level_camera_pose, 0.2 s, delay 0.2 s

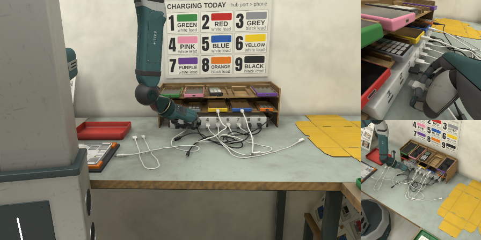R 16 345 1040, 6 82 57, 100 0 -10, 4, tips 18 33 106, 19 60 108, 7 45 62. Base. Camera 1178, -1 29 96, 100 3 0
R504586510506582557600500490004t500500500i500500500m500500500 B500500500

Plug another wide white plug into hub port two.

R504586512506583555600495496000t501507496i501492495m500500501
